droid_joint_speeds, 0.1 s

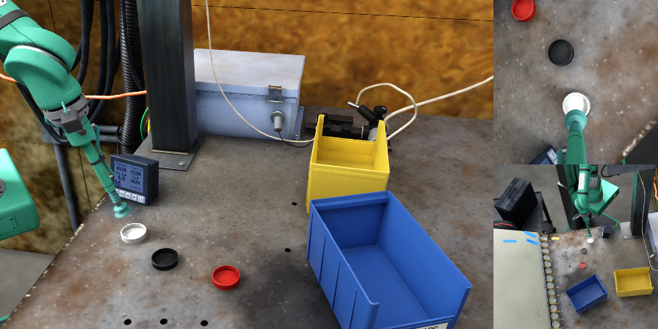R joints 62 -18 30 113 -154 -48 30, 302 -358 951, 25 -15 -96, -97 -4 -24, 40. Torso joints 505. Camera 90 -1052 1473, 50 70 -51, 82 -58 1

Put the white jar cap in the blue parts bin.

[-0.03, 0.54, -0.09, -0.42, 0.02, -0.49, 0.32, 1.00, 0.000]
